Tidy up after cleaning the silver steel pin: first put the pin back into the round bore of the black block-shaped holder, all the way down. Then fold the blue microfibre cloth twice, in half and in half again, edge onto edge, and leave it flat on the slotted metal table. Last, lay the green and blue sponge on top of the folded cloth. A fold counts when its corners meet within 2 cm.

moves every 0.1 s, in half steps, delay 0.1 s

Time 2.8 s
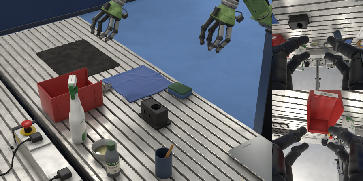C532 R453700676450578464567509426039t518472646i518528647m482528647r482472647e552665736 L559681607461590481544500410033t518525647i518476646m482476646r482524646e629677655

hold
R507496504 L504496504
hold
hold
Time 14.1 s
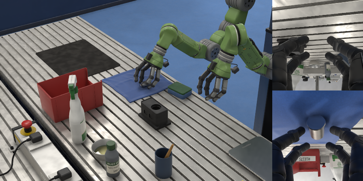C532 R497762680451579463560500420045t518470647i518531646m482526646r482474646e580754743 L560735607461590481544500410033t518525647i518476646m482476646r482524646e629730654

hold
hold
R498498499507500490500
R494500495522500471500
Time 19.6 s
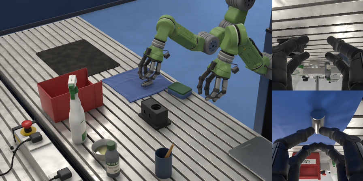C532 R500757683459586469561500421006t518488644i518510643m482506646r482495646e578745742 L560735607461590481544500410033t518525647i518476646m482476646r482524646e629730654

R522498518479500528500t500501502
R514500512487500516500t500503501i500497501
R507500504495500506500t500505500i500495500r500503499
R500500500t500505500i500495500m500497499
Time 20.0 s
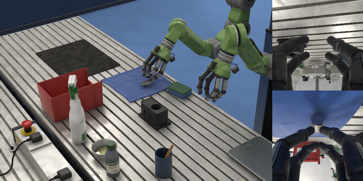C532 R504756686445572458561500421006t518488647i518511647m482507648r482493648e588757749 L560734607461590481544500410033t518525647i518476646m482476646r482524646e629730654

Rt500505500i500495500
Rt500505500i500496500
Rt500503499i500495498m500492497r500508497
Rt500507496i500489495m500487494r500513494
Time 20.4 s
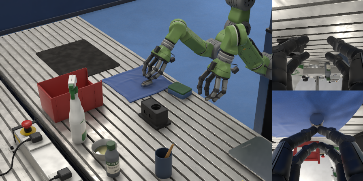C532 R503756686444571458561500421000t518493647i518507647m482507648r482493648e588757749 L560735607461590481544500410033t518525647i518476646m482476646r482524646e629730654

R502498501501500498500r500512494
R500494500508500488500t500499499i500498498m500497497r500503497
R498490499517500479500t500486500i500513500m500513499r500487499
R491492496521500472500t500480501i500522501m500522500r500478500
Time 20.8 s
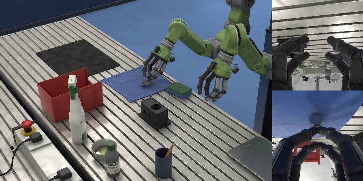C532 R503756686448576460561500421000t518492646i518506646m482506647r482494647e585753747 L560735607461590481544500410033t518525647i518476646m482476646r482524646e629730654

R488498489522500471500t500481501i500521501m500521501
R486502488523500471500t500489500r500486500
R486502488523500471500t500496500r500495500
R485502490522500471500
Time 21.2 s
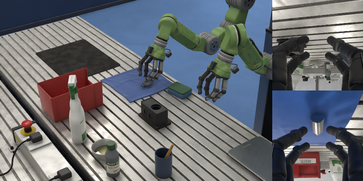C532 R501756684463588472561500421037t518473647i518526647m482526647r482474647e577743741 L560735607461590481544500410033t518525647i518476646m482476646r482524646e629730654

R485502490522498471500
R486502488522498471500
R486502488523500471500
R484504487523500471500
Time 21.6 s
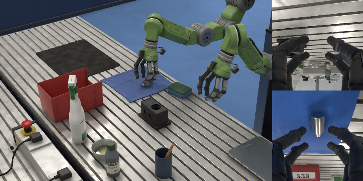C532 R498758682486598488561500421040t518472647i518528647m482528647r482472647e564722731 L560735607461590481544500410033t518525647i518476646m482476646r482524646e629730654

R487502491520500474500
R493498496512500486500
hold
hold
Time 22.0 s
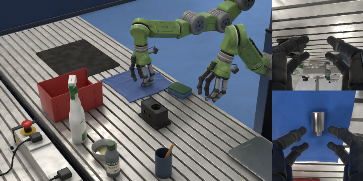C532 R496758680501600501561500421040t518472647i518528647m482528647r482472647e557708726 L560735607461590481544500410033t518525647i518476646m482476646r482524646e629730655

hold
R504512502t500502499i500498499m500497499r500502499
R503526499t500502500i500499500m500498500r500501500
R501534498i500499500m500499500
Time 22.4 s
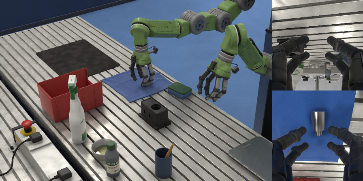C532 R496759680500600500561500421039t518472647i518528647m482528647r482472647e557709726 L560734607461590481544500410033t518525647i518476646m482476646r482524646e629730654

R501526498
R502516501
R504504502
hold
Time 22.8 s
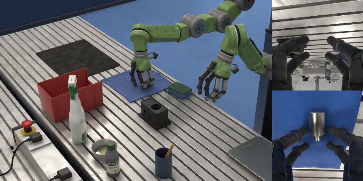C532 R496765679500600500561500421037t518474647i518527647m482527647r482473647e557713726 L560735607461590481544500410033t518525647i518476646m482476646r482524646e629730654

Rt500504500i500497500m500496500r500503500
Rt500506500i500495500m500494500r500505500
Rt500506500r500505500
Rt500506500i500495500m500494500r500505500
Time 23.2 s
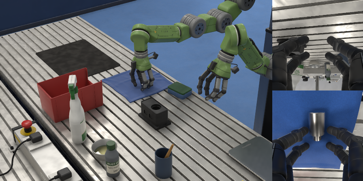C532 R496765679500600500561500421032t518477647i518525647m482524647r482475647e557713726 L560735607461590481544500410033t518525647i518476646m482476646r482524646e629730654

Rt500500499i500495500m500494500r500505500
Ri500499500m500494500r500505500
Rm500494500r500505500
Ri500501500m500494500r500505500
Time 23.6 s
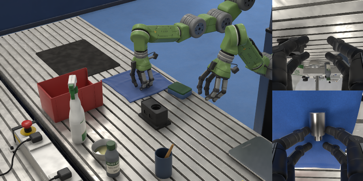C532 R496765679500600500561500421027t518479647i518521647m482517647r482481647e557713726 L560735607461590481544500410033t518525647i518476646m482476646r482524646e629730654

Rt500499501m500494500r500505500
Rm500494500r500505500
Rm500494500r500505500
Rm500494500r500506500
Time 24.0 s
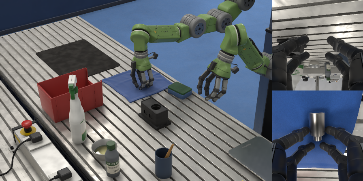C532 R496765679500600500561500421029t518477647i518522647m482510647r482487647e557713726 L560735607461590481544500410033t518525647i518476646m482476646r482524646e629730654

Rr500506500
Rr500506500
Rt500507498i500492498m500492496r500507497
Rt500517494i500478492m500479488r500520489
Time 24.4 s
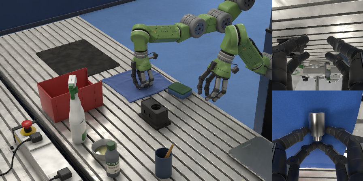C532 R496765679500600500561500421029t518477647i518522647m482506648r482492647e557713726 L560735607461590481544500410033t518525647i518476646m482476646r482524646e629730654

Rt500501500i500499500m500498499r500503499
Rt500508497i500486495m500486493r500515493
Rt500518493i500474488m500474485r500526485
Rt500525488i500464481m500465476r500535476
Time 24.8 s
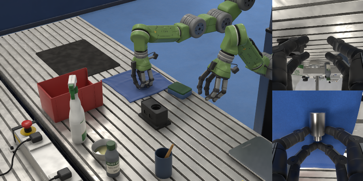C532 R496765679500600500561500421025t518480647i518521647m482505647r482493647e557713726 L560735607461590481544500410033t518525647i518476646m482476646r482524646e629730654

Ri500466482r500534477
hold
hold
R506490505489500512500
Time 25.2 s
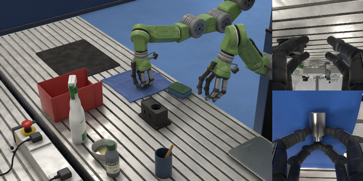C532 R496765679500600500561500421022t518481646i518519646m482504646r482495646e557713726 L560735607461590481544500410033t518525647i518476646m482476646r482524646e629730654

R509482509478500525500
R513480513475500532500
R516478513475500532500
R516484513475500532500
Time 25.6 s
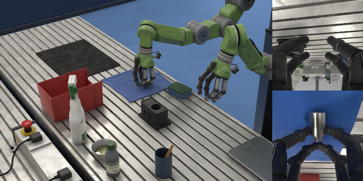C532 R496762680485598489561500421022t518481646i518519646m482504646r482495646e564726731 L560735607461590481544500410033t518525647i518476646m482476646r482524646e629730654

R516484513476500530500
R516486513476500530500
R516486513475500532500
R516488513475502532500
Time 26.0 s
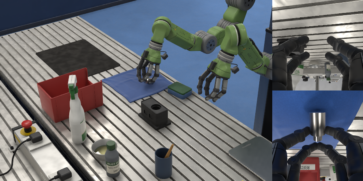C532 R499759682464589472561500421022t518481646i518519646m482504646r482495646e575742739 L560735607461590481544500410033t518525647i518476646m482476646r482524646e629730654

R518488513475500532500
R518492513475500532500
R517494515475500532500
R518496513475500532500
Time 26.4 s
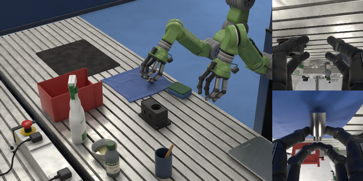C532 R501757684445572457561500421022t519481646i518519646m482504646r482495646e586757748 L560735607461590481544500410033t518525647i518476646m482476646r482524646e629730654

R520500514475500532500
R520502514475500532500
R517502515478500531500
R512500511485500521500
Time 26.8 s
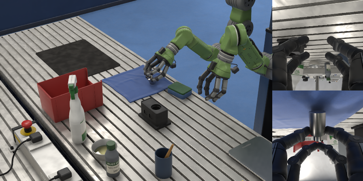C532 R504756686431549447561500421022t519481646i518519646m482504646r482495646e599768757 L560735607461590481544500410033t518525647i518476646m482476646r482524646e629730654

hold
hold
hold
hold
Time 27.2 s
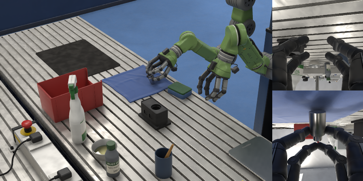C532 R506756687427539444561500421022t519481646i518519646m482504646r482495646e605771761 L560735607461590481544500410033t518525647i518476646m482476646r482524646e629730654

hold
Rt500518493i500472488m500472483r500528484
Rt500514495i500477491m500477487r500523488
R503500504t500511496i500481493m500480490r500520490
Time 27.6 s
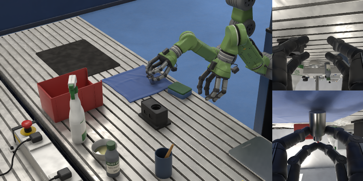C532 R506756687427539444561500421022t519481646i518520646m482504646r482494646e605771761 L560735607461590481544500410033t518525647i518476646m482476646r482524646e629730654

R504500504t500510497i500484495m500483492r500517492
R506500505t500509497i500486495m500485493r500515493
R508500506t500508497i500488496m500486493r500514494
R510500507t500507497i500489496m500487494r500513494
